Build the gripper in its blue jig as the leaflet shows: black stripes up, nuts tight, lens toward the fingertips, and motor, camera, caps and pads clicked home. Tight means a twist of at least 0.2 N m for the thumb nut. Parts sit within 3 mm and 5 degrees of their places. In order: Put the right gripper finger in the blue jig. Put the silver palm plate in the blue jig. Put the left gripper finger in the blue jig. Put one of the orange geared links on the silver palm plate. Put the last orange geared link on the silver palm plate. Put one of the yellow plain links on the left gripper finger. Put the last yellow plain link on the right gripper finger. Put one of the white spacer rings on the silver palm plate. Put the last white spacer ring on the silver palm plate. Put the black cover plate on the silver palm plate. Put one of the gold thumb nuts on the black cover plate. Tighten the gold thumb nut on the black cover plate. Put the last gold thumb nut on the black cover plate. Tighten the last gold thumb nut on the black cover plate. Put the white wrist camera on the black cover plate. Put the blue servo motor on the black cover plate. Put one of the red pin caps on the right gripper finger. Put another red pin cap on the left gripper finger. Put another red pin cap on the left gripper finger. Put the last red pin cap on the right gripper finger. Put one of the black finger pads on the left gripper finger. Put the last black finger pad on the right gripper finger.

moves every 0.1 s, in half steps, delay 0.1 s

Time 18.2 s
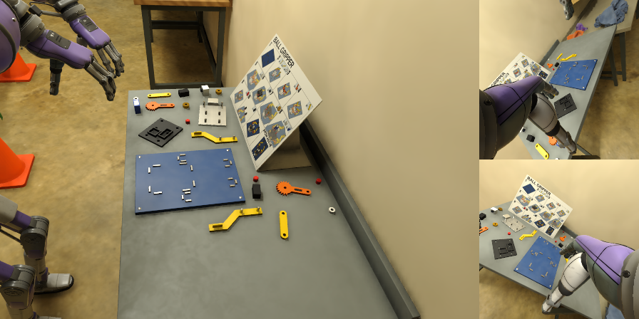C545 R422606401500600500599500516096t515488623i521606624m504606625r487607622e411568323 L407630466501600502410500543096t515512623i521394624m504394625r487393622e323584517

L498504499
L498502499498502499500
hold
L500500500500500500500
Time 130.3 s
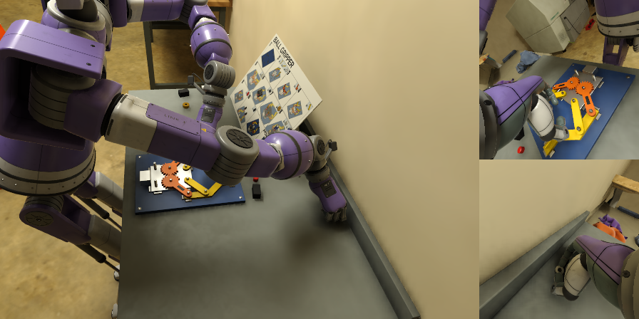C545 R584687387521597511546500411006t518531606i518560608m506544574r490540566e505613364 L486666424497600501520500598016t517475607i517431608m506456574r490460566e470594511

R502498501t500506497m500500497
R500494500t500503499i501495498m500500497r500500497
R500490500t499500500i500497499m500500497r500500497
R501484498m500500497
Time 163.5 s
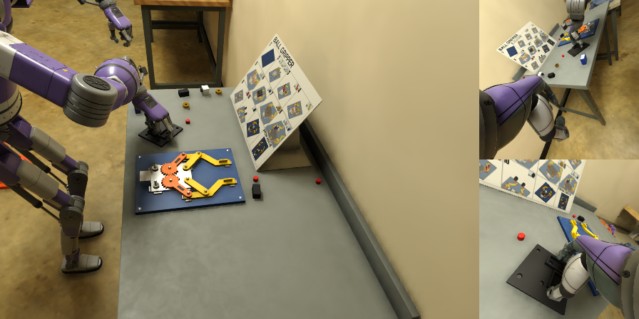C545 R448680458500600500587500451064t515509624i523585625m506591626r490540562e427611398 L396657557499600499416500554016t517475607i517431608m506456574r490460566e308587587

hold
Rr500501497
hold
hold
Ri500491500r500501498
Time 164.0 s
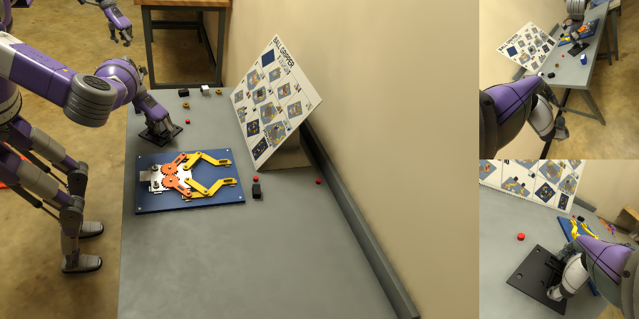C545 R448680458500600500587500451064t515509624i523585626m506591626r490541558e427611398 L396657557499600499416500554016t517475607i517431608m506456574r490460566e308587587

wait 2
R500498500
R500494500
R501486498
R501480498e505484496
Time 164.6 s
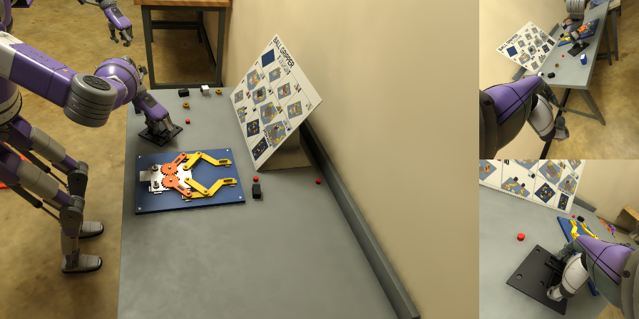C545 R448679457500600500587500451064t515509624i524585626m506591626r490542556e427611398 L396657557499600499416500554016t517475607i517431608m506456574r490460566e308587587

R501476498
R501474498
R502482501
hold
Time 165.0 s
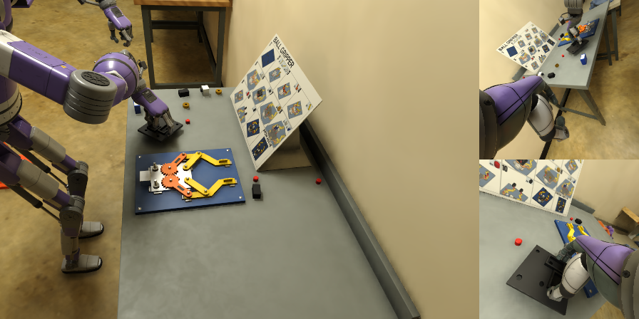C545 R449674457500600500587500451064t515509624i524585626m506591626r490542556e428608397 L396657557499600499416500554016t517475607i517431608m506456574r490460566e308588587

hold
hold
R511494495500490500500
R522488488500476500500
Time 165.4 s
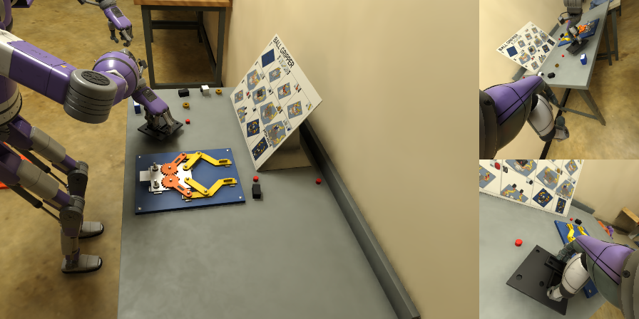C545 R449674457500600500588500453064t515509624i524585626m506591626r490542556e428607396 L396657557499600499416500554016t517475607i517431608m506456574r490460566e308588587

R533486479501460498500
R542490473501446498500e481462434
R548490465502436501500e470456422
R552488458502430501500t500521498r500501500e461458415
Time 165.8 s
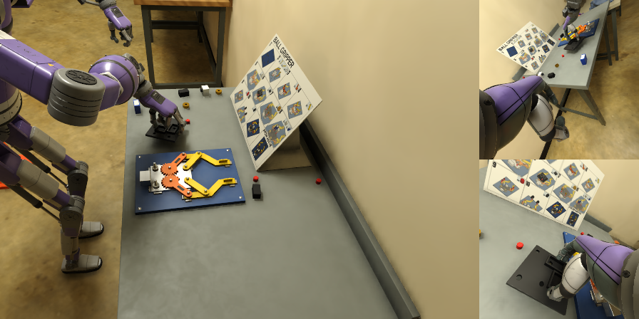C545 R457672453500600500599500484064t515509624i524585626m506591626r490542556e425602387 L396657557499600499416500554016t517475607i517431608m506456574r490460566e308588587

R549488453503426499500e454464421
R541488450503424499500e455462431
R534486453503428499500t502521497i499488499m500492499
R527488456502434501500e475456466
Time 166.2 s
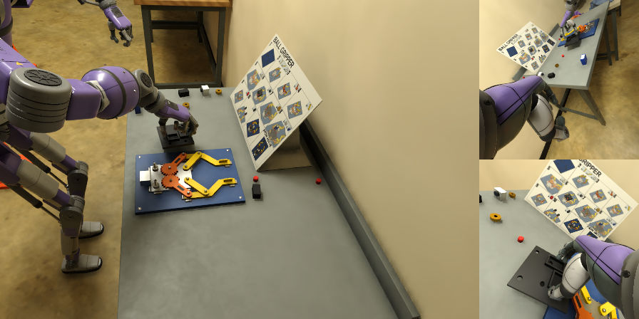C545 R467669441499600500590500544061t513510624i524586626m506586625r490543556e415591368 L396657557499600499416500554016t517475607i517431608m506456574r490460566e308587587

R522490460502444501500e488456485
R516490465503454499500e494464494
R512490467503458499500e494478494
R511492469502462501500e491506489
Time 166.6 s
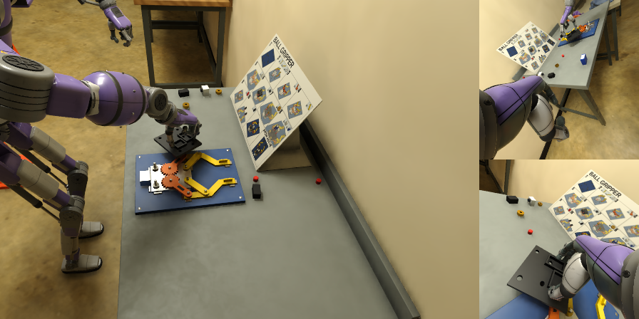C545 R471667433499600501567500574061t514511624i524586626m506587625r490543556e413584366 L396657557499600499416500554016t517475607i517431608m506456574r490460566e308587587

R511490466500458500500e486532486
R504490462500450500500e485544487
R502488458502444501500
R497492450501438503500
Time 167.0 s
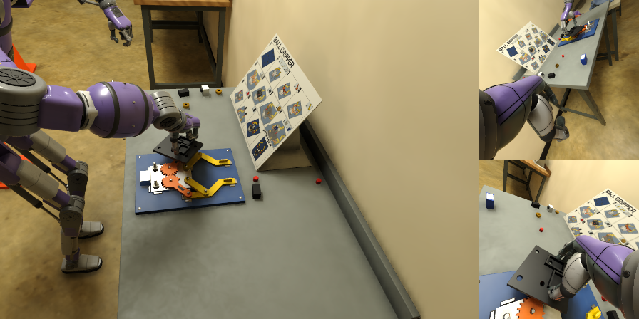C545 R473665426498600501541500591061t514511624i524586626m506587625r490543556e411589363 L396657557499600499416500554016t517475607i517431608m506456574r490460566e308587587

R496490442502430501500
R490496443502434501500
R489504452499444502500t503520498
R492512466499460502500
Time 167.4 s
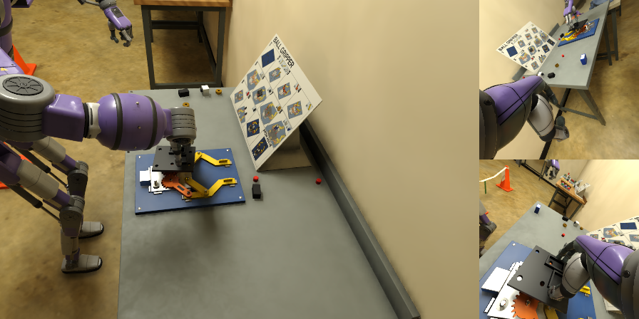C545 R472664414497600501494498600061t514511624i524586626m506587625r490543556e412594365 L396657557499600499416500554016t517475607i517431608m506456574r490460566e308587587

R495516479499478502500
R497512491497490501500
hold
hold
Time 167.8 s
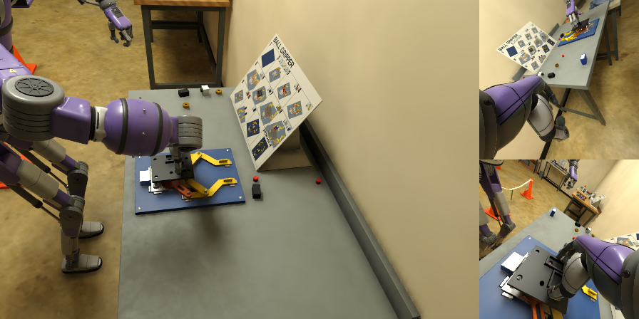C545 R471667410496600501479499598061t514510624i524586626m506586625r490543556e415596368 L396657557499600499416500554016t517475607i517431608m506456574r490460566e308587587

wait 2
R499502497499500502500
R499506494499502504500
R499506494
R498504499
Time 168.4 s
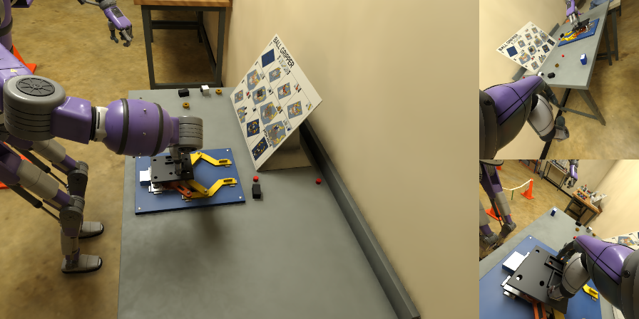C545 R470667409495600500480499598061t514510624i524586626m506586625r490543556e415596369 L396657557499600499416500554016t517475607i517431608m506456574r490460566e308587587

R501504503
R501504503
R499504502
hold
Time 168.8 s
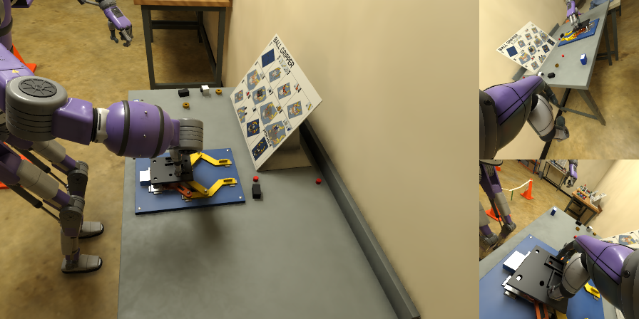C545 R470668409494600500480499598061t514510624i524586626m506586625r490543556e415597369 L396657557499600499416500554016t517475607i517431608m506456574r490460566e308587587

R499500497
R501500498
R503502499
hold
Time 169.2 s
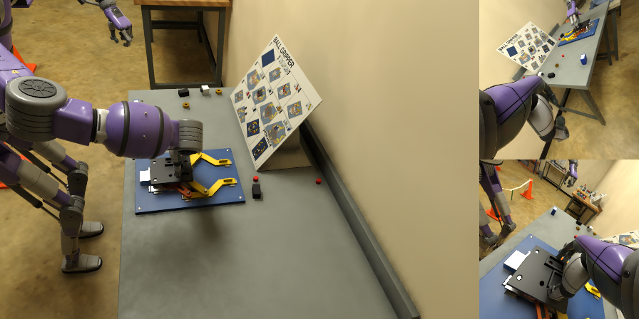C545 R470669409495600500480499598061t514510624i524586626m506586625r490543556e415597369 L396657557499600499416500554016t517475607i517431608m506456574r490460566e308587587

hold
R499502502
hold
hold
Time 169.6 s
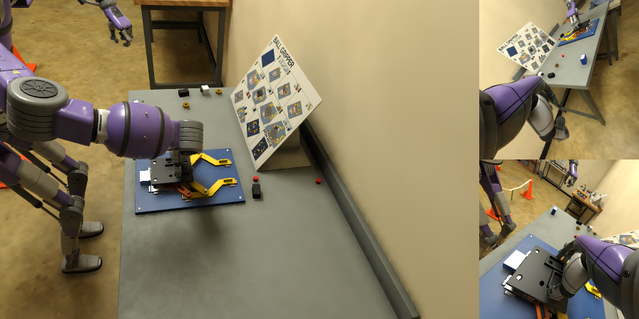C545 R470669409494600500480499598061t515510624i524586626m506586625r490543556e415598370 L396657557499600499416500554016t517475607i517431608m506456574r490460566e308587587

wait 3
R499504497
R499510497
R500512500
R502512501e504498505
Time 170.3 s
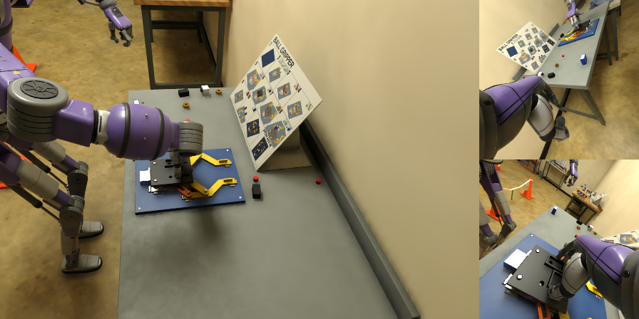C545 R470671409494600500480499598061t515510624i524586626m506586625r490543556e415598370 L396657557499600499416500554016t517475607i517431608m506456574r490460566e308587587

R500510500
R500508500
hold
hold
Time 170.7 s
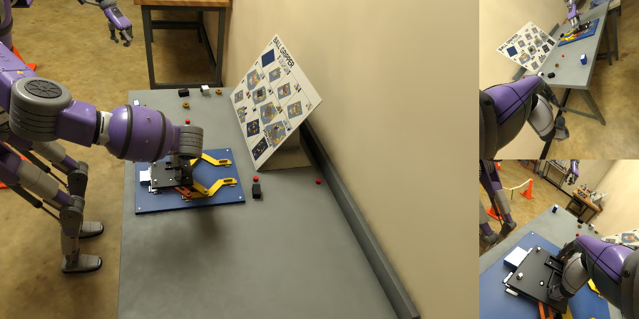C545 R470673409495600500480499598061t515510624i524586626m506586625r490543556e416598371 L396657557499600499416500554016t517475607i517431608m506456574r490460566e308587587

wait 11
Rt501511499i499494500m500496500
Rt501500500i500499500m500499500
R500500500t500499500i500501500m500501500
R500498500t500499500i500502500m500502500
Rt500498500i500502500m500503500
Rt500498500i500503500m500503500
Rt500490500i500508500m500508500r500499504
Rt500492500i500506500m500505500r500499505
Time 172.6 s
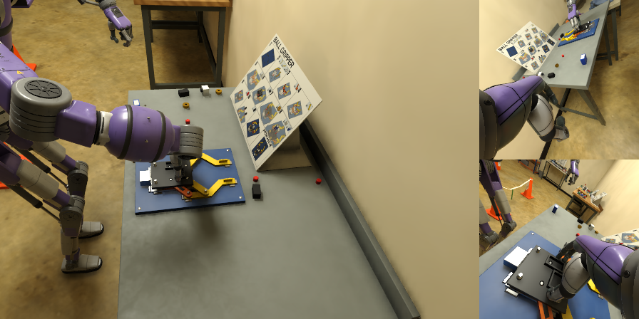C545 R470673409494600500480499598069t515507624i524590626m506590625r490543556e416598371 L396657557499600499416500554016t517475607i517431608m506456574r490460566e308587587

Ri499503500r500499505
R499498502r500499505
R499484512r500499505
R498472528r500499504
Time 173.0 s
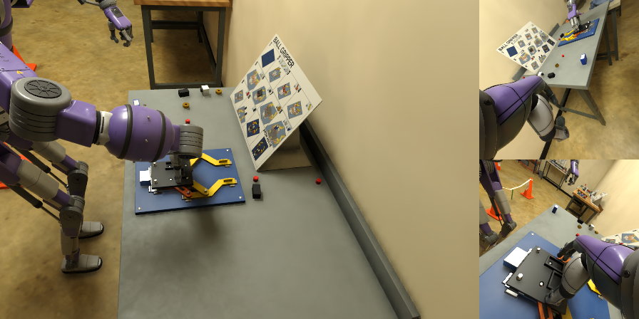C545 R470672410494600500480499598081t514499624i524595626m506595625r490541563e416598370 L396657557499600499416500554016t517475607i517431608m506456574r490460566e308587587

R494472559
R491482588499500497500
R494492609e521492526
R499498615501500498500e531496540
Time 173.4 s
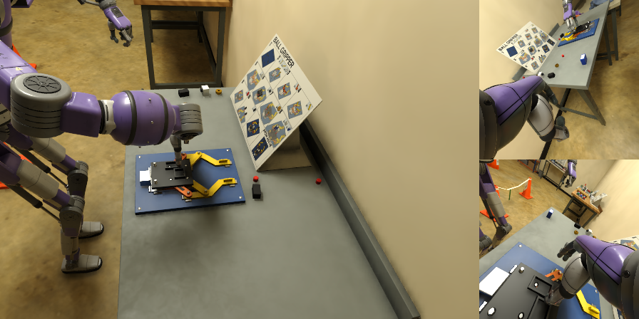C545 R469667428496600499480500598081t514499624i524595626m506595625r490541566e418596373 L396657557499600499416500554016t517475607i517431608m506456574r490460566e308587587

R499498620501500498500e534500550
R498496621501500498500e534502557
R496494620501500496500e532498560
R491498624e533500566
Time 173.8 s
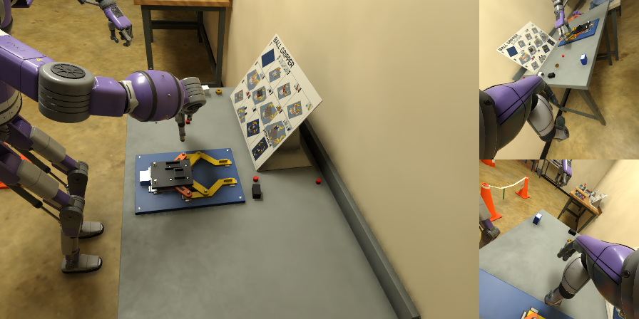C545 R468667451497600499480500598081t514499624i524595626m506595625r490541566e424596382 L396657557499600499416500554016t517475607i517431608m506456574r490460566e308587587

R493496625e532502575
R497496626502500497500e529502585
R498498621e523502591
R495506618e518508594
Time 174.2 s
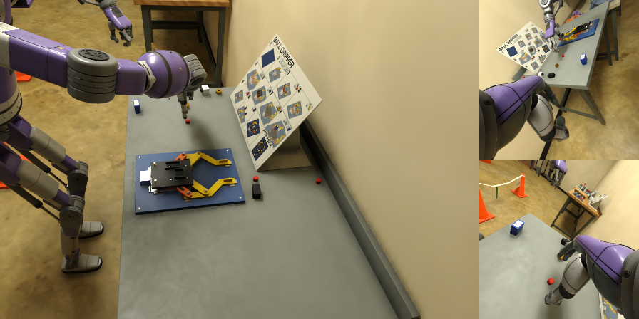C545 R467666478499600500480500598081t514499624i524595626m506595625r490541566e431596399 L396657557499600499416500554016t517475607i517431608m506456574r490460566e308588587

R496516603499500497500
R498522581
R501526552
R502528523501500498500
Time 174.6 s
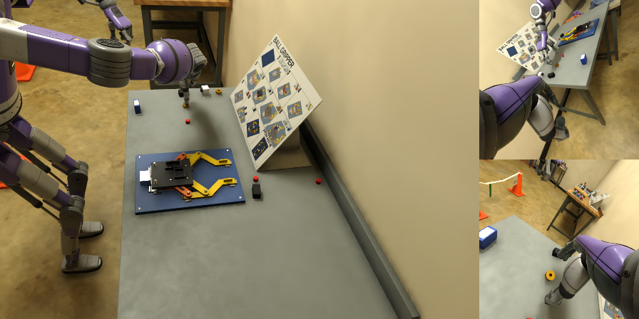C545 R466669499500600499479501598081t514499624i524595626m506595625r490541566e433599418 L396657557499600499416500554016t517475607i517431608m506456574r490460566e308588587

R501518506
hold
R500502500
hold
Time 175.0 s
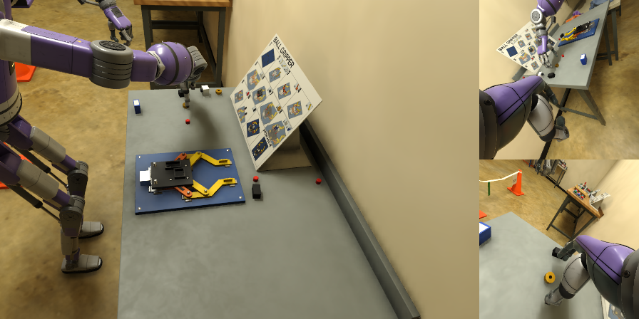C545 R466673501500600500480500598081t514499624i524595626m506595625r490541566e433602422 L396657557499600499416500554016t517475607i517431608m506456574r490460566e308588587

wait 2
Rt501506500i500495500m500494500
Rt501512500i500490500m500489500
Rt500512500i500489500m500488500
Rt500512500i500489500m500488500
